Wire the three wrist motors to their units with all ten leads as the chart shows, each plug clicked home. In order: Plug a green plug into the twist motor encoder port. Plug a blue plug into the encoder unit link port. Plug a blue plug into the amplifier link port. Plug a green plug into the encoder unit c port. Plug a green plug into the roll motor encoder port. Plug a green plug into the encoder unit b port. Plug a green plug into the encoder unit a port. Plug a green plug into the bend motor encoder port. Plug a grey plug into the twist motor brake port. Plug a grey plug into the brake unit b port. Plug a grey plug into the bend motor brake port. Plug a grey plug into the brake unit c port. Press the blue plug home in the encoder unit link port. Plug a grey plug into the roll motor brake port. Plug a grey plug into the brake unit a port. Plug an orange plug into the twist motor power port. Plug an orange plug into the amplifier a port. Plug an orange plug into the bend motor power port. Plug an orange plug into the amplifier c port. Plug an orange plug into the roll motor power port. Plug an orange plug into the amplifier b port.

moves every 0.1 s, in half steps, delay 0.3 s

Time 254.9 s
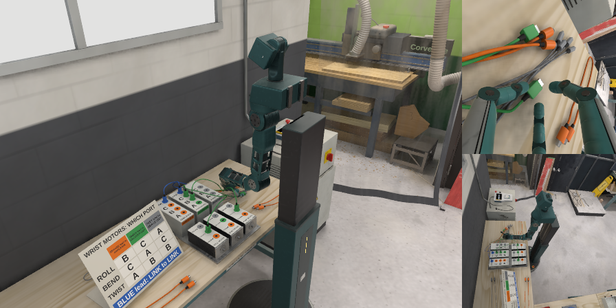C529 R505805691559572537577465446039t500472652i524514652m476514653e526736612

R506504504
R505504502
R503504501
hold
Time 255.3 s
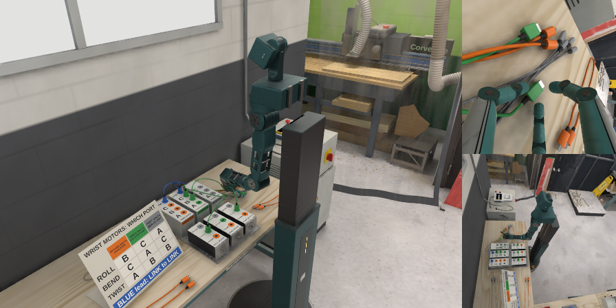C529 R506806692559572537577465447039t500472652i524514652m476514653e526736613

R500502500
R500504500
hold
R500502500
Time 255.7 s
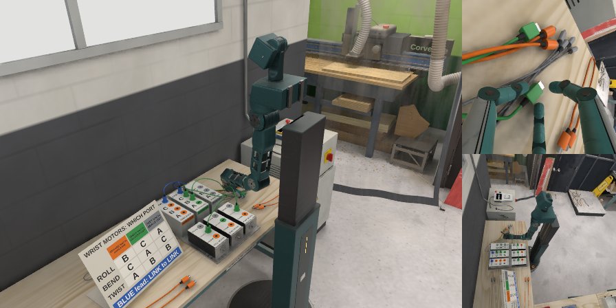C529 R507807692559572537577465446039t500472652i524514652m476514653e525736613

R500504500
hold
R500504500t500499501
hold
